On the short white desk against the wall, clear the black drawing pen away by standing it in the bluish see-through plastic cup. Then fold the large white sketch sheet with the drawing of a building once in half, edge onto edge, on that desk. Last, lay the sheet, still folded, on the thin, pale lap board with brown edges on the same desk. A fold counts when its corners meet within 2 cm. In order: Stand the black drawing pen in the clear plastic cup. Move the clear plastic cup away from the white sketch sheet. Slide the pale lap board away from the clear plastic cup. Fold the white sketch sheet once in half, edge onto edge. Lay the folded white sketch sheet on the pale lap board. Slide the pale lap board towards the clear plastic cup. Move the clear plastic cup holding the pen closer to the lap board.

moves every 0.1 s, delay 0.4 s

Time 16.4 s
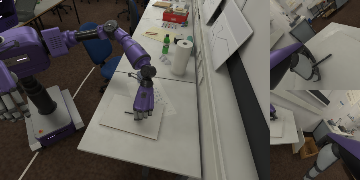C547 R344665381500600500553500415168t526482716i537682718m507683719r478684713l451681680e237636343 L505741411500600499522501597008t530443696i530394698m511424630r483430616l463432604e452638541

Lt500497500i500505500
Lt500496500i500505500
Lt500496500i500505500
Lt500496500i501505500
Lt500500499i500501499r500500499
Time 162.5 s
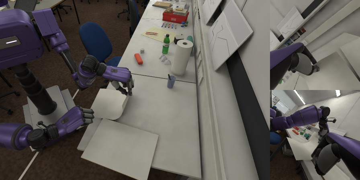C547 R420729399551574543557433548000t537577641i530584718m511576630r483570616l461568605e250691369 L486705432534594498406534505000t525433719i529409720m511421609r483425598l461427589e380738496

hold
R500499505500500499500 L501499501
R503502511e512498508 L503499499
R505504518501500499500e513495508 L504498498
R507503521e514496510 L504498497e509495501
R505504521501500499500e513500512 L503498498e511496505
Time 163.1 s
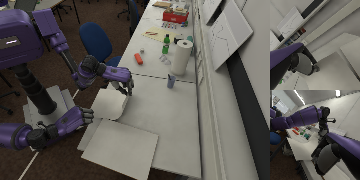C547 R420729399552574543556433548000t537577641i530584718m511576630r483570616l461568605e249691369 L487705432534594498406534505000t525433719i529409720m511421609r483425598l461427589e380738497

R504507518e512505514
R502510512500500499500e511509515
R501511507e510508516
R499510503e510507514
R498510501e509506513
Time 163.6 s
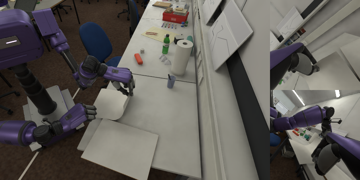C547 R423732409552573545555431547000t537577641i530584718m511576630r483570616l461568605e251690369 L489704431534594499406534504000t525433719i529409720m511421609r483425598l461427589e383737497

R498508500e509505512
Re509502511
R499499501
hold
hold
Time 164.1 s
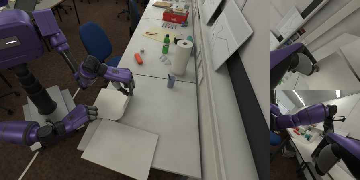C547 R423738411553572545555431547000t537577641i530584718m511576630r483570616l461568605e252694373 L489705431534594498406534505000t525433719i529409720m511421609r483425598l461427589e383738498

R499499501
R499500501
R499501501
R499502501
R499502501
R499502502
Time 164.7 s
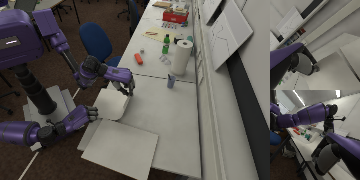C547 R424739411553572545555431547000t537577641i530584718m511576630r483570616l461568605e252694373 L489705431534594498406534505000t525433719i529409720m511421609r483425598l461427589e383737498

R499502502
hold
Ri500499500
hold
Ri500498499
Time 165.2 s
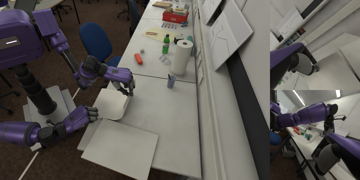C547 R424740411553572545555431547000t537577641i530585718m511576630r483570616l461568605e253695374 L488705431534594498406534505000t525433719i529409720m511421609r483425598l461427589e383737498

R499501501
Ri500496499 L496496501499500499500
R499502501i499500500 L488491502498500496500e498504506
Ri500499500 L480486503497500493500e502507518
Ri501495498 L476484505496501492500e503508522
Ri501495498 L475485506496501493500e501509521
R499502501500501500500i501494498 L474487507496501493500e500509521
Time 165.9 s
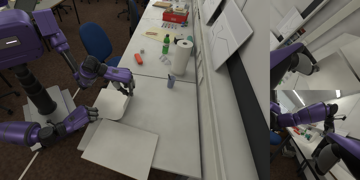C547 R424740411553572545555430547000t537577641i530585718m511576630r483570616l461568605e253695374 L488704431535594497406535504000t525433719i529409720m511421609r483425598l461427589e382738499

Ri500499500 L473489507497501493500e495510519
Ri500498499 L473492508497501493500
Ri501495498 L472494507497500493500
Ri501494498 L471495506498500492500
L471497506498500492500
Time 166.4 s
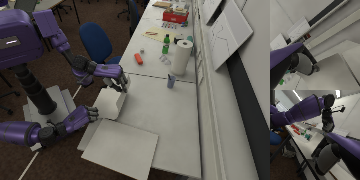C547 R424740411553572545555430546000t537577641i530585718m511576630r483570616l461568605e252696374 L475696433550586490413550502000t525433719i529409720m511421609r483425598l461427589e381745513

R498502500499500500500i501493498 L470500506498500492500e485511520
Ri501495498 L470502506499500492500
Ri501495498 L471503507499500492500
L472505507499501493500
Ri500498499 L473506506499501494500
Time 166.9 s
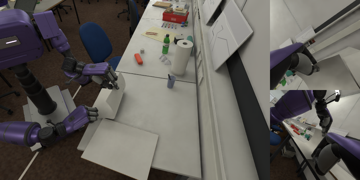C547 R424740411553571545555430546000t537577641i530585718m511576630r483570616l461568605e252696374 L461692436563576485423564499000t525433719i529410720m511421609r483425598l461427589e372752525

R499503500i500499499 L474508505499500494500e487507519
R499502500 L475510504499500494500e488506520
Ri499500500 L476512505499500494500e488505521
Ri500501500 L477512506499500494500e488504522
L477513506499500495500e489503521
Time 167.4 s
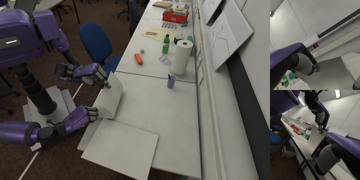C547 R424740411553571545554430546000t537576641i530582717m511576630r483570616l461568605e252696374 L447693439573566483433574498000t525434719i529410720m511421609r483425598l461427589e364757537

L479515505499500496500
Ri499502501 L480515504499500496500
L480514504500500495500
L480513505500500495500
L482512505500500496500
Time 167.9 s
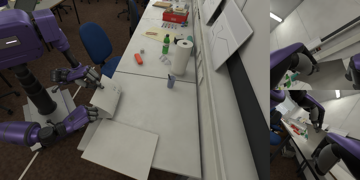C547 R424740411553572545555430546000t537576641i531582717m511576630r483570616l461568605e253695374 L433699441582554481444583494000t525434719i529410720m511421609r483425598l461427589e355760555

L486509504500500497500
hold
R499502501 L499501501500500501500
hold
L499499500
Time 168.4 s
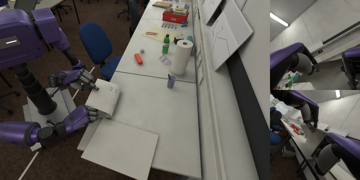C547 R424740411553572545555430546000t537577641i530584718m511576630r483570616l461568605e252696374 L423705443587545480453588493000t525434719i529410720m511421609r483425598l461427589e350760566

hold
hold
hold
hold
hold
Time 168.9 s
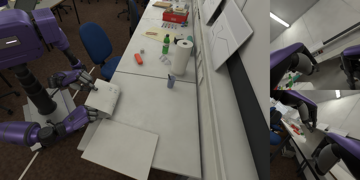C547 R423740411553572545555430546000t537577641i530584718m511576630r483570616l461568605e252696374 L422706443587545480453588493000t525434719i529410720m511421609r483425598l461427589e350760565

hold
hold
hold
hold
hold
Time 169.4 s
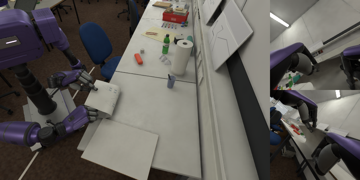C547 R423740411553572545555430546000t537577641i530584718m511576630r483570616l461568605e252696374 L422706443587545480452588493000t525434719i529410720m511421609r483425598l461427589e350760565

hold
hold
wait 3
Ri500499500
hold
hold
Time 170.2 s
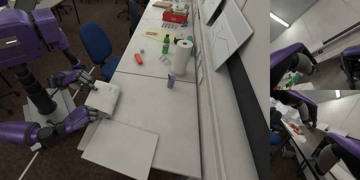C547 R423740411553572545555430546000t537577641i530584718m511576630r483570616l461568605e252696374 L422706443587545480452588493000t525434719i529410720m511421609r483425598l461427589e350760565

Ri500497499
Ri500496499
R499502501
Ri500498499
hold
hold
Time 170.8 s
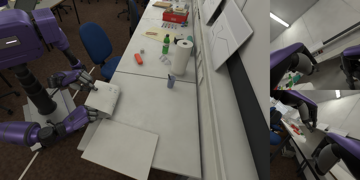C547 R423740411553572545555430546000t537577641i530584718m511576630r483570616l461568605e252696374 L422706443587545480452588493000t525434719i529410720m511421609r483425598l461427589e350760565

Ri500501500
hold
R499502500
Ri499502501
hold
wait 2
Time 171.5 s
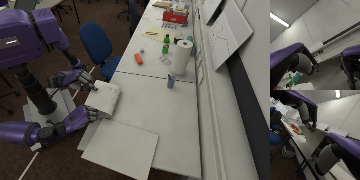C547 R424740411554571545555430546000t537577641i530583717m511576630r483570616l461568605e252696374 L422706443587545480452588493000t525434719i529410720m511421609r483425598l461427589e350760565

hold
hold
R499502501
Ri500499500
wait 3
Ri500497499
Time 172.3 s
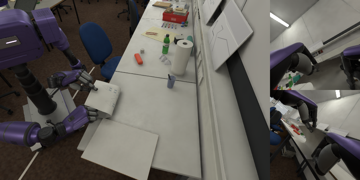C547 R423740411553572545555430546000t537577641i530584718m511576630r483570616l461568605e252696374 L422706443587545480452588493000t525434719i529410720m511421609r483425598l461427589e350760565

R500502501i500496499
hold
hold
L500500501
hold
Ri500499500
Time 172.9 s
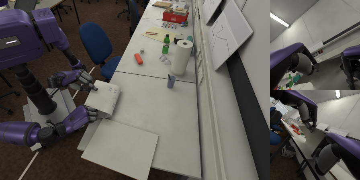C547 R424740411554571545554430546000t537577641i530583718m511576630r483570616l461568605e252696374 L422706443587545480452588493000t525434719i529410720m511421609r483425598l461427589e350760565

hold
R498502501
R499501501
R499502501
hold
Ri500497499
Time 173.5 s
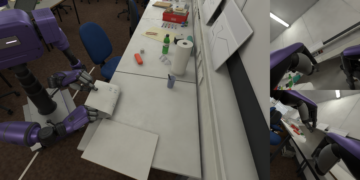C547 R423740411554572545555430546000t537577641i530585718m511576630r483570616l461568605e252696374 L423706443587545480452588493000t525434719i529410720m511421609r483425598l461427589e350760565

hold
hold
Ri501496499
hold
hold
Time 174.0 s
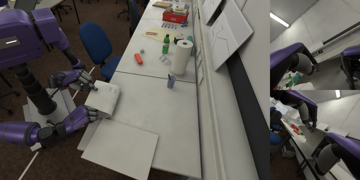C547 R423740411554572545555430546000t537577641i530585718m511576630r483570616l461568605e252696374 L423706443587545480452588493000t525434719i529410720m511421609r483425598l461427589e350760565

R499502501i500497499
hold
R498497498
R496492495
R493490487
R490492480i500501500
R488495475i500502501
R489495475e506493500
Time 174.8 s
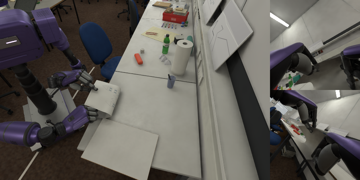C547 R423740410553572545555430546000t537577641i530582717m511576630r483570616l461568605e252696374 L423706443587546480452588493000t525434719i529410720m511421609r483425598l461427589e350760565

R492492480e509490501 L498504501500500499500
R494489484 L497510502
R496487490 L496515502500500498500e505498506
R497488494e510488501 L497517502500500497500
R497489496e509488500 L498516502
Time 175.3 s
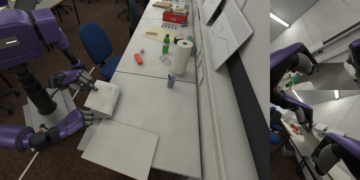C547 R418736398554572545555430546000t537577641i531583718m511576630r483570616l461568605e248693368 L422706443587545480453588493000t525434719i529410720m511421609r483425598l461427589e350760566

R496490495e509490501 L498515502500500499500
R496493497e510493504 L497513502499500499500
R498497499e511497507 L497515502500500499500
L498515502500500499500
L498514501500500499500
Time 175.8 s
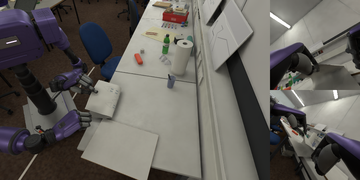C547 R417730394553572545555430546000t537577641i530583718m511576630r483570616l461568605e246688364 L421715444589541480457590492000t525434719i529410720m511421609r483425598l461427589e351759572

L498513502500500499500
L498512502
L499512502500500500500
L499511501
L499511501
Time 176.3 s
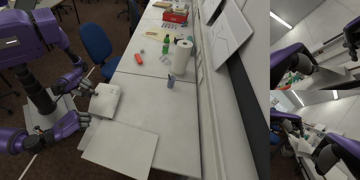C547 R416730393553572545555430546000t537577641i530583718m511576630r483570616l461568605e246687364 L420722445590538479460591491000t525434719i529410720m511421609r483425598l461427589e351758577

L499510501501500499500
L499509501
L500509501
L500510500500500500500
L499510500
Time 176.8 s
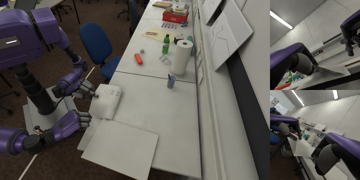C547 R416730393553572545555430546000t537577641i530583718m511576630r483570616l461568605e246687364 L420729445591537479461592491000t525434719i529410720m511421609r483425598l461427589e350758579

L499510500500500499500
L499509501
L499506501
hold
hold
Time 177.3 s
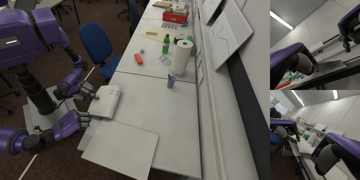C547 R416730393553572545555430546000t537577641i530583718m511576630r483570616l461568605e246687364 L420734445591535479463592491000t525434719i529410720m511421609r483425598l461427589e350758580

hold
hold
hold
hold
hold
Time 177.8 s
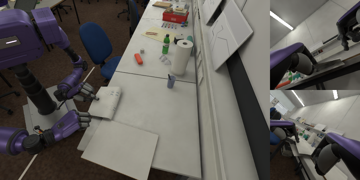C547 R416730393553572545555430546000t537577641i530583718m511576630r483570616l461568605e246687364 L420736445591535479463592491000t525434719i529410720m511421609r483425598l461427589e350758580

hold
hold
hold
R502497509 L498500501
R505495517 L496501502
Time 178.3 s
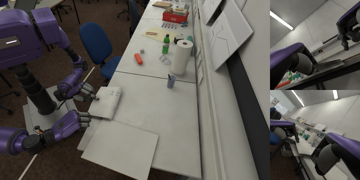C547 R416730393553572545555430546000t537577641i530583718m511576630r483570616l461568605e246687364 L420736445591535479462592492000t525434719i529410720m511421609r483425598l461427589e350758580

R507495524 L495501502e502502492
R507495524 L496501502
R508495523 L496501502
R508495522500500500500 L497502502
R508498522e516501514
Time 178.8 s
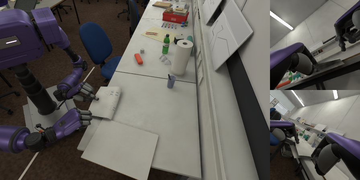C547 R419729399553572545555430546000t537577641i530583718m511576630r483570616l461568605e247687365 L419736445591535479463592491000t525434719i529410720m511421609r483425598l461427589e350758580

R507502519e515502514 L499500501
R504507513
R501510508
R499511504
R498510502
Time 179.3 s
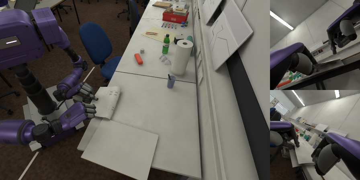C547 R423729410552572545555431547000t537577641i530583718m511576630r483570616l461568605e251687368 L418737446591535479463592492000t525434719i529410720m511421609r483425598l461427589e349758581

R498509502
R498509502
R498508502
R498507502
hold
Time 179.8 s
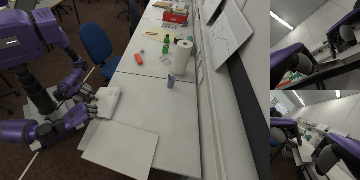C547 R423734412553572545555431546000t537577641i530583718m511576630r483570616l461568605e252690370 L417737446591535479462592492000t525434719i529410720m511421609r483425598l461427589e349758581

hold
R499498500
hold
hold
hold
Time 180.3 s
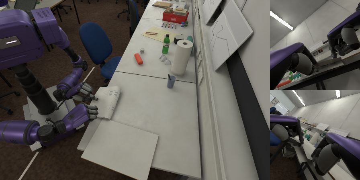C547 R423738413553572545555430546000t537577641i530583718m511576630r483570616l461568605e252693372 L417737446591535479462592492000t525434719i529410720m511421609r483425598l461427589e349758581

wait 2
R499499501
R499500501
R499502501
R499502501
R499501501
R499501501
R499501501
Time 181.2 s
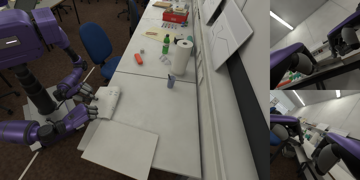C547 R423739413553572545555431546000t537577641i530583718m511576630r483570616l461568605e252693372 L417737446591535479462592492000t525434719i529410720m511421609r483425598l461427589e349758581

Ri499500500
hold
hold
R499500501
hold
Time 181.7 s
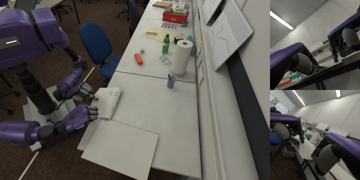C547 R423740413553572545555431546000t537577641i530584718m511576630r483570616l461568605e252694373 L417737446591535479462592492000t525434719i529410720m511421609r483425598l461427589e349758581

R499500501
R499501501i500499500
hold
R499501501
hold
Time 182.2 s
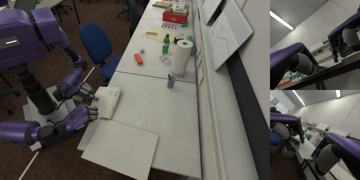C547 R423740413553572545555431546000t537577641i530584718m511576630r483570616l461568605e252694373 L417737446591535479462592492000t525434719i529410720m511421609r483425598l461427589e349758581

R499502501
hold
Ri500498499
R500501501
Ri501497499 Lt502488496i501509497m500500501
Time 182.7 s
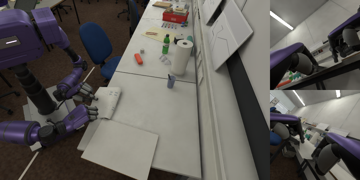C547 R423740413553572545555430546000t537577641i530585718m511576630r483570616l461568605e252694373 L417737446591535479463592492000t525434719i529410720m511421609r483425598l461427589e349758581

R499502501i501496499 L500496500t502493497i500503499m500501503r500501503l501501503
L498494501t502502498i499491500m500505510r500504511l502504510
R499502501 L492494502t502506499i498484501m500500512r500503509l501502509
L485496503t501508500i497480502m500500509l500502505
L481497503i499492500m500500504r500500504l500501503
R499502501 L481498503t500502500i500500499m500500504l500500503
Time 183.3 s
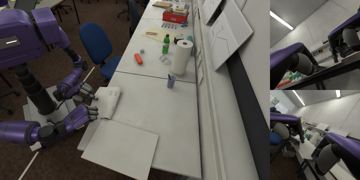C547 R423740413553572545555430546000t537577641i530585718m511576630r483570616l461568605e252694373 L417736445591535479463592492000t524434718i529409720m511422612r483426601l462428591e349758580

L483500504m500500504r500500504l501500503
L486500504m499500504r500500504l501500503
L492500503m499500503
Ri500496498 Lm500500503r500501503l501501502
hold
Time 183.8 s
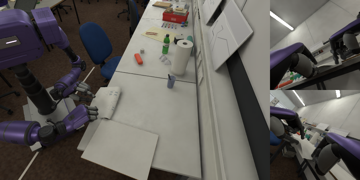C547 R423740413553572545555430546000t537577641i530584718m511576630r483570616l461568605e252694373 L410735447591535479462592492006t526441718i527394720m511424624r483429611l462431601e345758581

Lm500500501
Ri500495499
Ri501493498
Ri500495499 L500497500t500495500i501506500
L505488498504500502500
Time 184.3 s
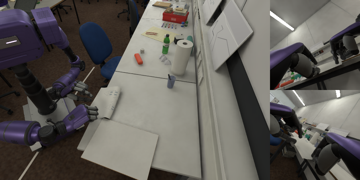C547 R423740413553572545555430546000t537577641i530584718m511576630r483570616l461568605e252694373 L407735448591535479463592492006t526441718i527395720m511424630r483430616l463432605e343758582

R499502501i500497498 L513478496508501504500t500495500i500507500
Ri500498499 L524470494511503507500t500496500i500506500e515501487
L533469494511504509500t500496500i501507500e522500484
Rt500501500i499500500 L543473493508505512500t500496500i501506500e526500480
R499502500i499501500 L550479494505505514500t500495500e531499478
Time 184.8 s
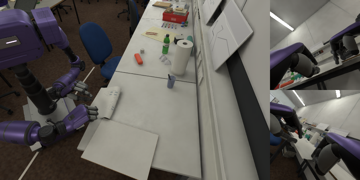C547 R423740413553572545555430546000t537577641i530583718m511576630r483570616l461568605e252694373 L407733447591536480462592494000t526438718i528399720m511424630r483430616l463432605e343758581

L555483497503505514500t500495500i500502499e537496478
L555486499502504513500t500499500i500503499r500500499e540493479
Ri499502500 L549489499502504514500t500497499i500503499m500500498r500500498l500499498e539492477
Ri499503501 L543492499502504514500t500495498e537491474
L535496500503503514500t500493498i500502499m500500497r500499497l500500498e533491473
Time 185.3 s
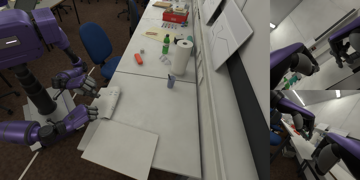C547 R423740413553572545555430546000t537577641i530582717m511576630r483570616l461568605e252694373 L430722443577562483440579515000t526431718i529407721m511424630r483430616l463432605e357758571

Ri499503501 L529500501504503514500t500492498i500503499m500500496r499499497l501500497
R499501501 L523502501505503515500t500494498i500502499m500500496r499499496l501499497
L520505501505503515500t500495499i500500499m500500498r500500498
L518508501504503514500m500500501r500500501l500500501
R499501501 L516510501504502511500t500494499
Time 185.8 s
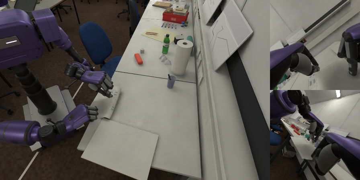C547 R423740413553572545555430546000t537577641i530583718m511576630r483570616l461568605e252694373 L450721442555582483422558525000t526432718i529411720m511424628r483429614l463431603e373754561

L510510501502501506500t500495498i500498500m500500502
R499502501 L504510501t501484495i502512496m500500497r500500497l501500498
L500511501m500500494r500500495l501499496
R500501501 L499511501r500499495l501499496
L499511500m500500495r500499495l501499496e497502504
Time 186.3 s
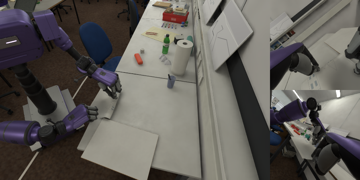C547 R423740413553572545555431546000t537577641i530584718m511576630r483570616l461568605e252694373 L460727442527596489411529536000t526433719i529412719m511424626r483429612l462431601e385749549

L500510501m500500495r500499495l501499496
R499502501 L500511501m500500495r500499495l500499496
R499502501 L500511500m500500495r499499495l500499496
L499510500m500499495r499499496l500499496
L499509501r499498497l500499497
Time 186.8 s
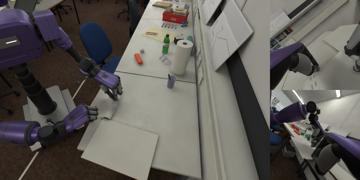C547 R423740413553572545555430546000t537577641i530584718m511576630r483570616l461568605e252694373 L460733442527596489411529535000t526433718i529413719m511423618r483428605l463429595e382751553

Ri500499500 L499506501m500498497l500499498
Lr500497499
Lt501486496r500498499
Ri500498499
R500502501i500497499
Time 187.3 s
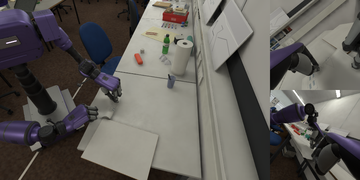C547 R423740413553572545555430546000t537577641i530585718m511576630r483570616l461568605e252694373 L460737442527596488411530535000t526432718i529412719m511422611r482427599l462428590e380752555

hold
Ri500499500
Ri500497499
hold
Ri500497499
Ri500497499
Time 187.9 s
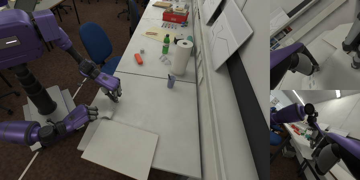C547 R423740413553572545555430546000t537577641i530585718m511576630r483570616l461568605e252695373 L460737442527596488411530535000t526432718i529412719m511421609r482425598l461427589e380752555

R499503501
hold
R499502501
hold
hold
Ri500496499
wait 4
R499493500i500495498
R498487498
R496481494i500499499
R493480489i500502501
